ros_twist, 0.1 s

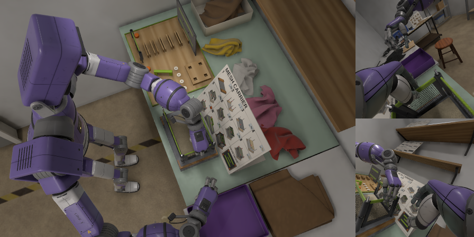R 516 -260 235, 14 53 -84, 60 63 50, 34, tips 15 23 124, 24 71 125, 6 71 125, -10 40 66. L 502 -97 161, 2 -8 -100, -24 97 -8, 0, tips 14 -39 123, 21 -53 125, 6 -53 125, -10 -44 55. Base. Camera 454 -413 1414, -2 35 -94, 100 -8 -5

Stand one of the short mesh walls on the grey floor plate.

right_twist: {linear: {x: 0.000, y: 0.000, z: 0.000}, angular: {x: 0.00, y: 0.00, z: 0.00}}
right_gripper: {position: 0.034}
right_thumb: {thumb_x: 0.000, thumb_y: 0.000, thumb_z: 0.000}
right_index: {index_x: 0.000, index_y: 0.000, index_z: 0.000}
right_middle: {middle_x: 0.000, middle_y: 0.000, middle_z: 0.000}
right_ring: {ring_x: 0.000, ring_y: 0.000, ring_z: 0.000}
left_twist: {linear: {x: -0.001, y: -0.002, z: -0.006}, angular: {x: 0.00, y: 0.00, z: 0.00}}
left_gripper: {position: 0.000}
left_thumb: {thumb_x: -0.003, thumb_y: 0.121, thumb_z: 0.040}
left_index: {index_x: 0.007, index_y: -0.062, index_z: 0.020}
left_middle: {middle_x: 0.000, middle_y: -0.071, middle_z: 0.031}
left_ring: {ring_x: 0.000, ring_y: 0.000, ring_z: 0.000}
cmd_vel: {linear: {x: 0.000, y: 0.000}, angular: {z: 0.00}}
